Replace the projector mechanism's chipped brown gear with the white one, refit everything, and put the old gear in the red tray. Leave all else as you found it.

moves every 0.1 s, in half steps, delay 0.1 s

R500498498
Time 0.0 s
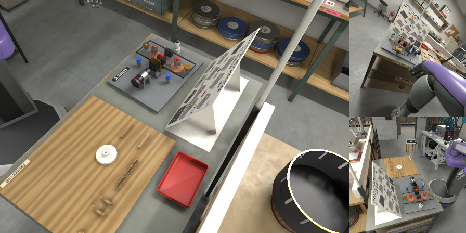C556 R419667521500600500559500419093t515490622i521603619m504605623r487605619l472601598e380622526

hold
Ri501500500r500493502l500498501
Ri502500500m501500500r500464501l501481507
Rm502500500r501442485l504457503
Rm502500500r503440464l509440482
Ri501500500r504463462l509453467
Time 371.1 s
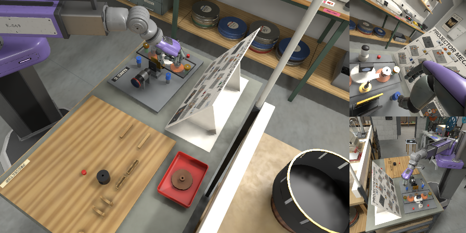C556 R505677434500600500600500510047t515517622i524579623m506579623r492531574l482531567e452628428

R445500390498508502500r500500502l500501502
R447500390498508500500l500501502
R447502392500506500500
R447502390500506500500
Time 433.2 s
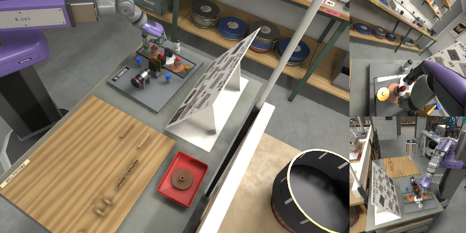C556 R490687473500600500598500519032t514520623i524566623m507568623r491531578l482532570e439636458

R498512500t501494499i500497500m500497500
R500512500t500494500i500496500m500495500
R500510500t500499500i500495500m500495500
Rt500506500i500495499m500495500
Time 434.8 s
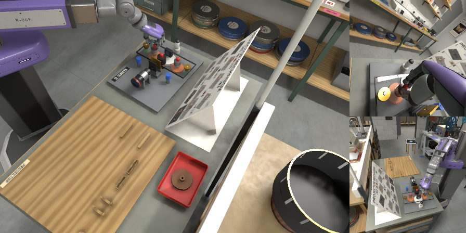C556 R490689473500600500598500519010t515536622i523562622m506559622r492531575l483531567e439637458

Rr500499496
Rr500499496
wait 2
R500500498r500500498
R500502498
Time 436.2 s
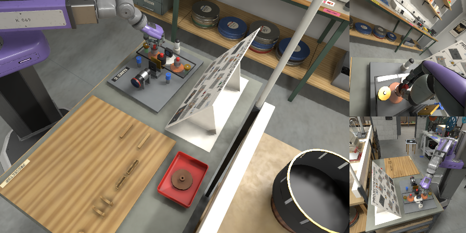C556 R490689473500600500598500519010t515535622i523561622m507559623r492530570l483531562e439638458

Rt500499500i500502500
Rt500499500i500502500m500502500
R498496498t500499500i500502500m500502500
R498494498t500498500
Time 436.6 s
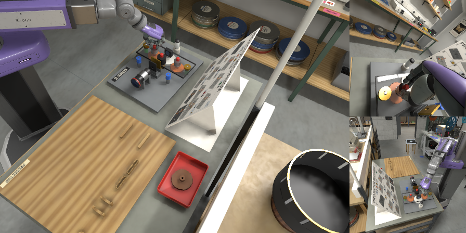C556 R490690473500600500598500519013t515533622i523563622m506560623r492530571l483531563e439638458

R498490498t500497500m500503500r500500502l500500502
R498486498t500498500m500503500r499501503l500500504
R496480498m500503500r499501503l500501506
R496478498t500505500i501501501m500496500r499501505l500501506
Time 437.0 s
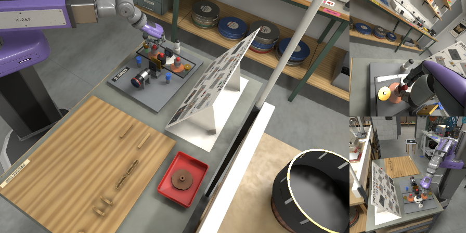C556 R490688473500600500598500519018t515531622i523564622m506563623r492530574l482531565e438637458

R496478500i501499501m500496500r500501504
R498484500t500505500i500497500m500496500l500501503
R498490498t500504500i500494499m500496500
Rt500504500i500495499
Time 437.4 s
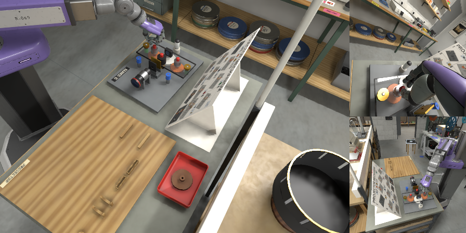C556 R489684473500600500598500519010t515536622i524563623m506559623r492531579l482532570e438634458

R498500498i500495499
R498504498t500503499i500499500m500499500r500500499
R500508498t502513494i499494498m499493497r500499496l501500498
R500508496t500499500i500499500m500499500r500500499l500500501
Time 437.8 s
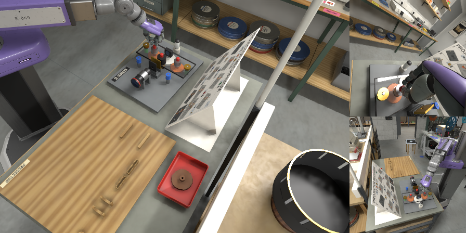C556 R489685473500600500598500519002t515540621i524558622m506556622r492532578l482532570e438634458

R500508498t500504498i500497499m500498499r500500499l501500500
R498508498t501511495i499494498m500495497r500499496l501500498
R498508500t499496502i500501500m500502501r499500500l500500501
R498508500t500495502r500500501
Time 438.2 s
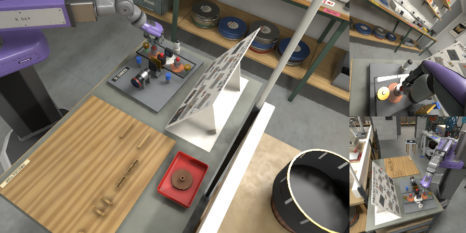C556 R489686473500600500598500519000t516544620i523554621m506554621r492531576l482532568e438636458

R498510500t500501500i500499500m500499500r500500501l500500501
R498512500t501503499r500499497l501500499
Rt500503499r500499496l501500497
R498514500
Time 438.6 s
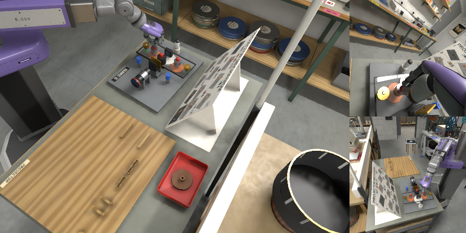C556 R489687473500600500598500519000t516543620i524554621m506554621r491531576l482532569e438636458

Rr500499497l501500498
Rr500500497
Rr500500496l501500498
Rr500499496l501500498
Rr500499497l501500498
R500508500t500499500i500503501m500503501r500500499l501500501
R502504500t500491502i501509502m500509502r500501503l500500502
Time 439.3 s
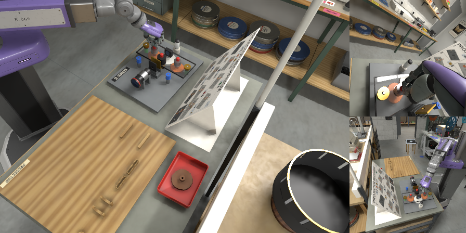C556 R489687473500600500598500519000t516543620i524554621m506554621r492529571l483531563e438636458

R502500500t499486502i500512502m500513502l499502504
R500498500t500485502m500511501r499501503l499502504
Rt500487501r499501503l500501502
Rt500495500i500502500r500501503l500500502
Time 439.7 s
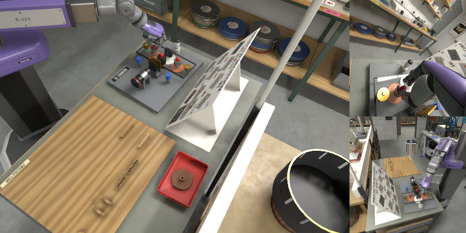C556 R490687473500600500598500519022t515530622i524566623m506566623r491531575l481533567e439636458

R498502500t500499500
R500508500t500504500i500495499m500499500l501500503
R500512498t500506500i500492499m500496500r500500501
R498512496m500496500
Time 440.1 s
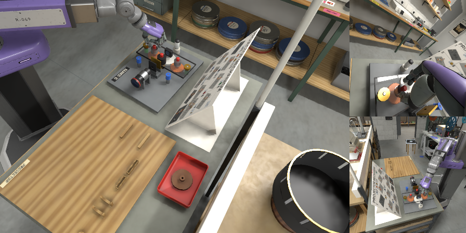C556 R490688473500600500598500519022t515529622i524564623m506567623r492532578l482533570e439637458

Rt500504500m500496500
Rt500504500m500496500
Rt500504500m500496500
Rt500503499i500497500m500499500r500499498l500500499
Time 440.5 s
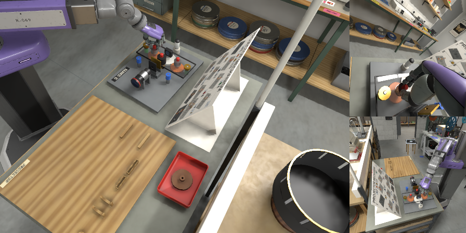C556 R490689473500600500598500519012t515534622i524559622m506561623r492532578l482532570e438638458

Rt500503498m500500499r500499496l501499497
Rt500504498i500496499m500499499l501499496
Rr500499496l501499496
R498496498r500499496
R498492498r500499496l501500498
Rr500499496
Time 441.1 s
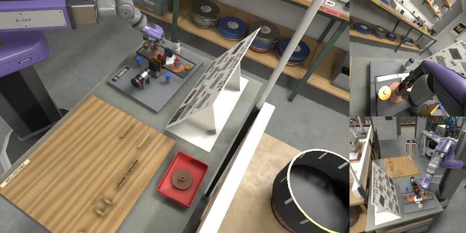C556 R490689473500600500598500519009t515534621i524558622m506559622r492530573l483531565e438638458

R498494500t501504499i499497499r500500497
hold
R498496498t501505499m500499500r500500498l501500500
Rt501506499i499496499r500500497l501500499
Rm500498499r500499496l501500498
Rt501507498i499495499r500499496l501500497
Rt501508497i499494498m500497499r500499496l501500497
Rr500500496l500500497
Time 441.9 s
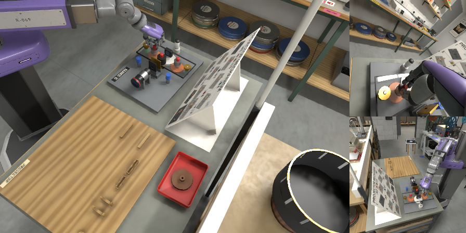C556 R489689473500600500598500519008t515535622i524558622m506559622r492529568l483531560e438638458

hold
R500498498t501504499i499497500m500499500r500500499l501500500
R498500498t500500501i500500501m500501500r500500502l500500502
R498502498t500499500i500501500
R500502500m500501500l500500501
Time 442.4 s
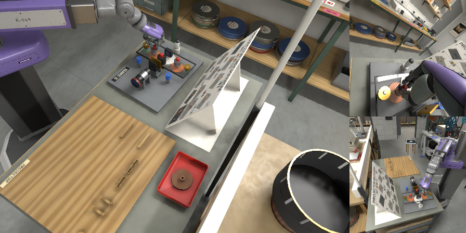C556 R489689473500600500598500519009t515535622i525558622m506559622r493529566l483531558e438638458

R500500500t500499499i500501500m500501500
R500496500t500499500m500502500
R502476496t500498500i500502501m500502500
R505448492t500495500i500507500m500506500r500500502l500500502
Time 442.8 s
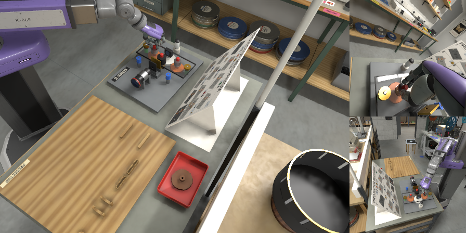C556 R490689473500600500598500519012t515533622i525559622m506560622r493529568l483531559e438638458

R514420477t500492500i499510501m500510501r499500504l500500505
R527406460t500490500i499512500m500512501r499500505l500500504
R540406445t500489500i499512499m500512500l500500505
R545418438i500508499m500508500r500501503l500500505
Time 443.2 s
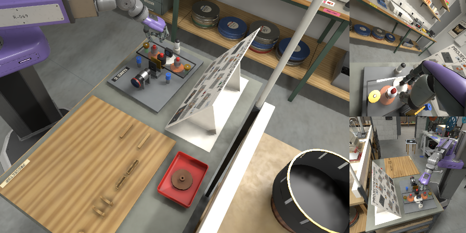C556 R492676469500600500598500519029t515526622i524569624m506571623r492529571l482531563e441627455

R540438445m500503500r500501503
R529454456
R518472473r500501502l500501502
R507486485l500501502
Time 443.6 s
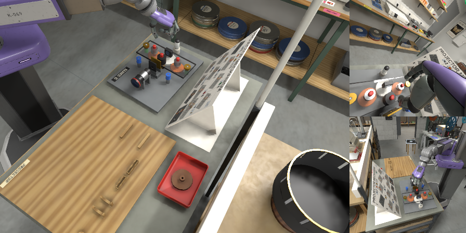C556 R500663459500600500598500519044t515518622i524577623m506578623r492530576l482530568e449616447

R502496496r500501502
R500498498l500501502
hold
hold
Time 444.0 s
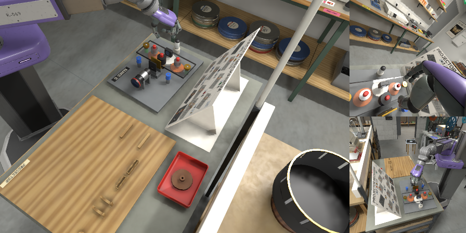C556 R502661457500600500598500519045t515518622i524577623m506577623r492531578l482531569e450615445

hold
hold
hold
hold
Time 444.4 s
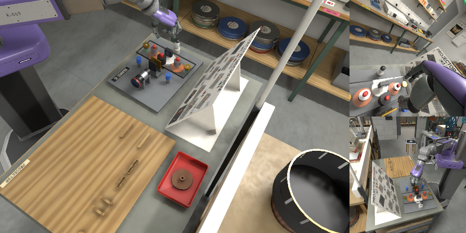C556 R502661457500600500598500519045t515518622i524577623m506577623r492531578l482532570e450615445

hold
hold
hold
hold
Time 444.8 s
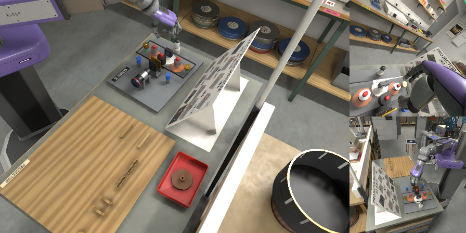C556 R502661457500600500598500519045t515518622i524577623m506577623r492531578l482532570e450615445

done
